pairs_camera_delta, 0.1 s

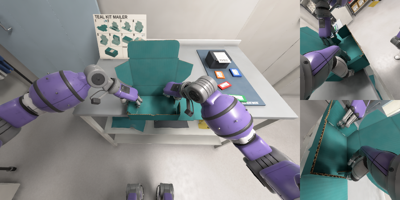R 117 -17 566, 24 24 94, -85 -41 32, 28, tips 15 24 125, 21 68 125, 3 67 125, -12 68 122. L -96 27 547, -6 50 86, -100 1 -7, 23, tips 15 -37 123, 22 -77 126, 6 -72 124, -11 -43 55. Base. Head 0 54. Camera 1326, 0 -58 -81

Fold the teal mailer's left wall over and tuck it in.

R: position x=-6 y=-6 z=-20 rotation rx=-0.1 ry=+0.0 rz=+0.0 grip=-1 thumb thumb_x=+0 thumb_y=+1 thumb_z=+0 index index_x=+0 index_y=+0 index_z=+0 middle middle_x=+0 middle_y=+0 middle_z=+0 ring ring_x=+0 ring_y=+0 ring_z=+0 | L: position x=+0 y=+7 z=+9 rotation rx=-1.4 ry=-0.1 rz=-0.5 grip=-16 thumb thumb_x=+4 thumb_y=-29 thumb_z=-14 index index_x=+1 index_y=+1 index_z=+0 middle middle_x=-1 middle_y=+12 middle_z=-4 ring ring_x=+0 ring_y=+1 ring_z=+2 | base forward=+0 left=+0 turn_left=+0.0 | head pan=+0.1 tilt=+0.0
